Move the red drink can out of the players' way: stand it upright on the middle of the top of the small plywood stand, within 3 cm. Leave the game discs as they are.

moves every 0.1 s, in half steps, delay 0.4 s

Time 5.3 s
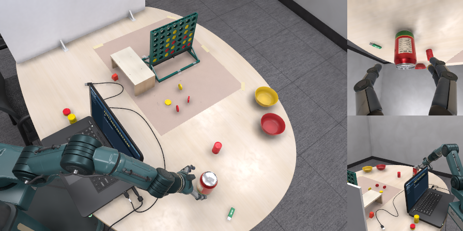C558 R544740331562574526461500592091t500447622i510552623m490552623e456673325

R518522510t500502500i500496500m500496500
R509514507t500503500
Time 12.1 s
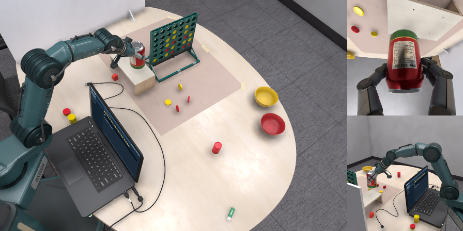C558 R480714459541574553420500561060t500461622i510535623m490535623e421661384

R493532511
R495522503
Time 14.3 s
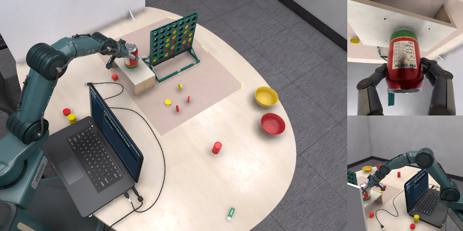C558 R473730471539574554419500559060t500461622i510535623m490535623e420666396

hold
hold
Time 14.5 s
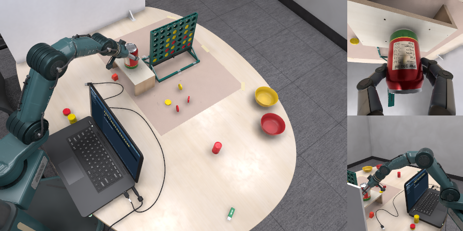C558 R473730471540574554419500559060t500461622i510535623m490535623e420667396

R498496497
hold
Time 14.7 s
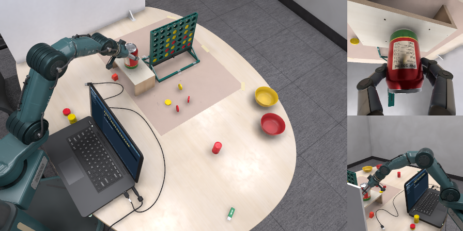C558 R473730471539574554419500559060t500461622i510535623m490535623e420667396

R498498497t500512499i500491499m500491499
Rt500504500i500497500m500497500
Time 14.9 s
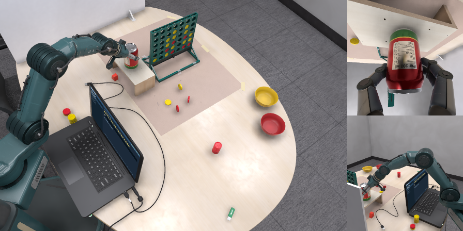C558 R473730471539574554419500559060t500461622i510535623m490535623e420667396

Rt500499500i500501500m500501500
Rt500498500i500502500m500502500
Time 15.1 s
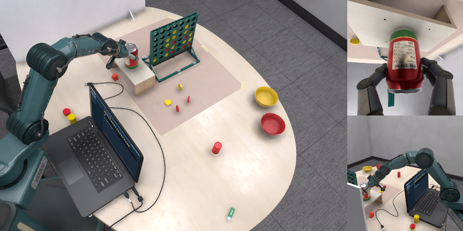C558 R473730471539574554419500559060t500461622i510535623m490535623e420667396

Rt500497500i500503500m500503500
Rt500496500i500504500m500504500
Rt500491500i500511500m500511500
Rt500493500
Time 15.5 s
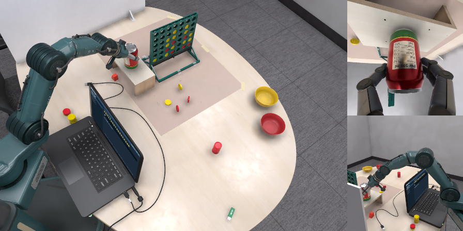C558 R473730471539574554419500559062t500460622i510536623m490536623e420666396

hold
hold
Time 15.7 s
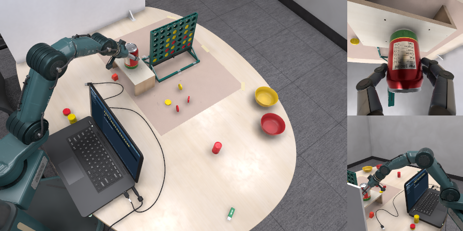C558 R473730471539574554419500559065t500459622i510538623m490538623e420666396

hold
hold
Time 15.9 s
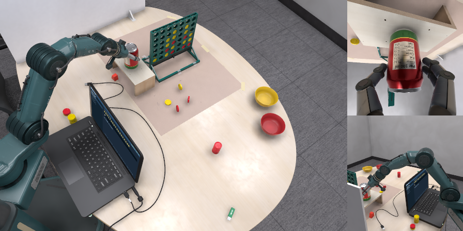C558 R473730471540574554419500559072t500455623i510542623m490541624e420666396

Rt500497500i500503500m500503500
R497494495t500489500i500512500m500512500
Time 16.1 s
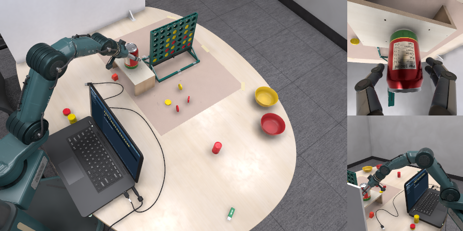C558 R473730471539574554419500559083t500451623i510548623m490548624e420666396

R495488491t500489501i500510501m500510501
R489476485i500510500m500510500
R483466480t500495499m500505499
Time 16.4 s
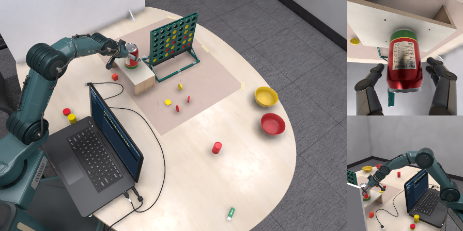C558 R473730471539574554419500559083t500451623i510548623m490548623e420666396

R480454470
R476444463
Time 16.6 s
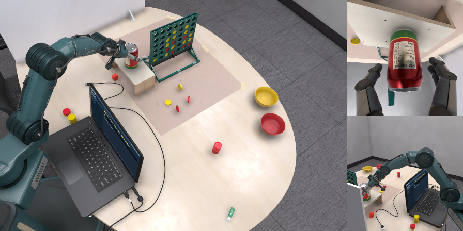C558 R473729470539574554419500559098t500444623i510556624m490556624e420666396

R473436462
R473430465
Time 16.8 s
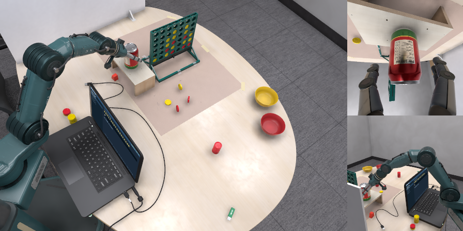C558 R472726469540574554419500559106t500439623i510561624m490561624e419665394

R476438468
R482450473
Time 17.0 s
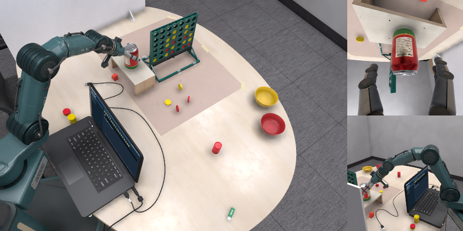C558 R469721465540574554419500559106t500437622i510563623m490562623e416662391

R490466483
R496478489
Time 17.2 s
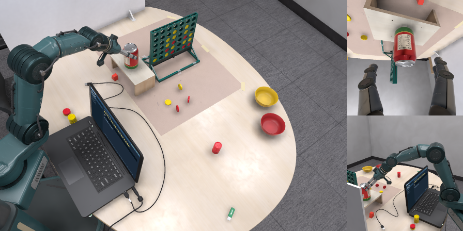C558 R466714461540574554419500559106t500437622i510563624m490563623e413659386

hold
hold
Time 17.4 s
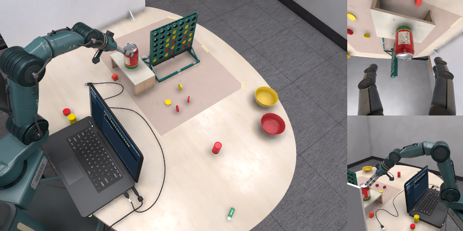C558 R464708458540574554419500559106t500437622i510563624m490563623e410657382

hold
R499498498
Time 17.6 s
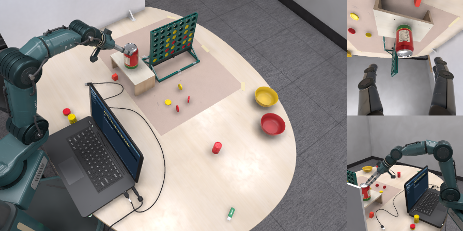C558 R463705457540574554419500559106t500437622i510563624m490563623e408656380

hold
hold
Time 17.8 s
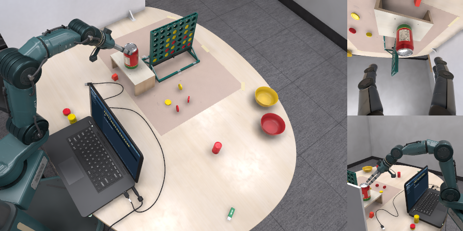C558 R463704456540574554419500559106t500437622i510563624m490563623e408656379

hold
hold
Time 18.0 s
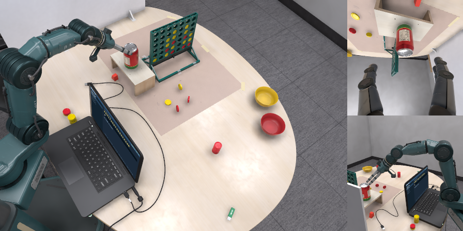C558 R463704456539574554419500559106t500437622i510563624m490563623e408656379

hold
hold
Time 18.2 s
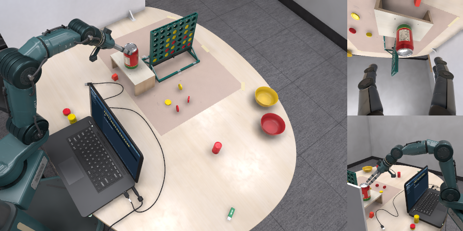C558 R463704456540574554419500559106t500437622i510563624m490563623e408656379

hold
hold
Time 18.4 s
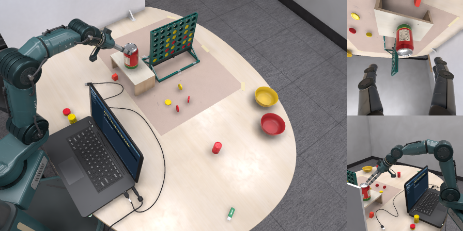C558 R463704456540574554419500559106t500437622i510563624m490563623e408656379

done
